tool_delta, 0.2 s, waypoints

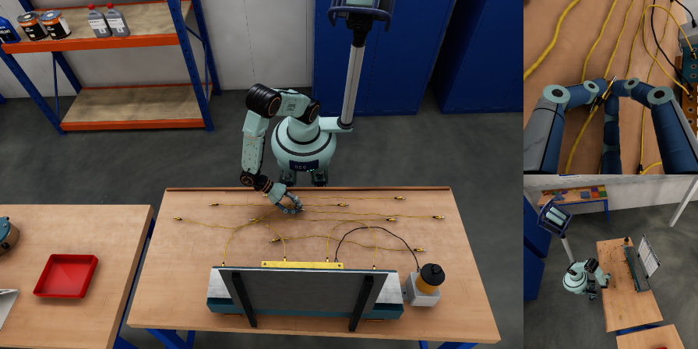R 34 1280 838, 77 54 -33, -9 -42 -90, 8, tips 0 -13 146, 8 5 144, -11 8 146. Base. Camera 1310, -8 78 62, 100 10 0

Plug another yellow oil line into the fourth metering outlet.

R496499503500500500492t500503499i500500500m502496498 B500500500
